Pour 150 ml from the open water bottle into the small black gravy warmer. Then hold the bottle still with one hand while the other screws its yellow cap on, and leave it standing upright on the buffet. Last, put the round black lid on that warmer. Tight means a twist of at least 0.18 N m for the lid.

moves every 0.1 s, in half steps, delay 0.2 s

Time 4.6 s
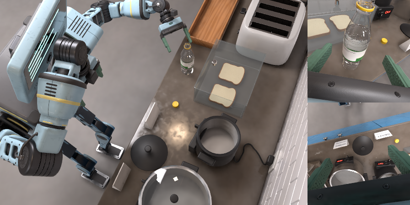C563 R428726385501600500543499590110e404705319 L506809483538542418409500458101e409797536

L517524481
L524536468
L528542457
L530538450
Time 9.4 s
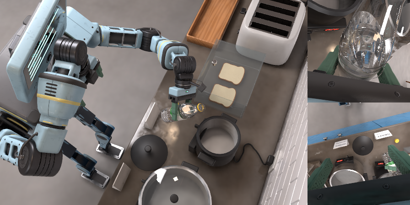C563 R428726385501600500543499590110e404705319 L502797379483569430435439455063e472790479

L501504465508500529500
L495498483506500528500
L491494496504500522500
L490494503504500515500
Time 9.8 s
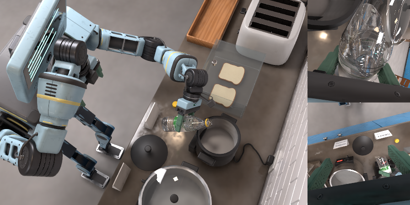C563 R428726385501600500543499590110e404705319 L503797373470568433448430452063e474787466

L493496504503500510500
L496496501502500506500
L500498500
hold
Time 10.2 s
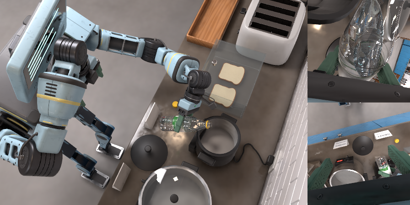C563 R428726385501600500543499590110e404705319 L501797373464567435454427450063e474787465

hold
hold
hold
hold
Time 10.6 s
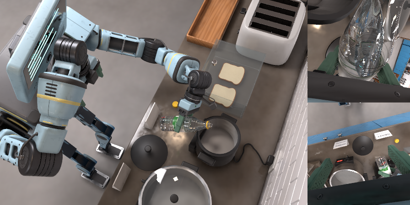C563 R428726385501600500543499590110e404705319 L501797373464567435454427450063e474786465

hold
hold
hold
hold
